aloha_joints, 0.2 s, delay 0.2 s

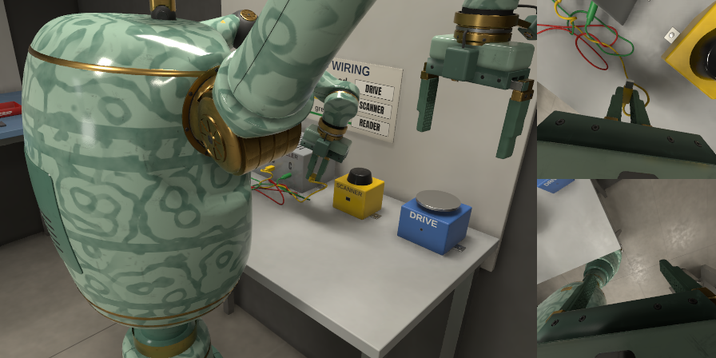R joints 15 137 0 123 164 -91 49, 307 -362 391, 0 0 -100, 0 -100 0, 110. L joints 105 11 -125 84 -99 89 -109, 460 110 114, -14 23 -96, 51 -81 -27, 14. Torso joints 386. Base. Camera -224 -687 584, 51 75 -42, 83 -56 1
[1.834, 0.196, -2.177, 1.467, -1.725, 1.557, -1.910, 0.13, 0.271, 2.398, 0.005, 2.151, 2.859, -1.585, 0.862, 1.00, 0.386, 0.000, 0.000, 0.000]

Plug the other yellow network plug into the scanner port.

[1.802, 0.195, -2.138, 1.515, -1.769, 1.439, -1.935, 0.00, 0.270, 2.398, 0.005, 2.151, 2.859, -1.585, 0.862, 1.00, 0.386, 0.000, 0.000, 0.000]
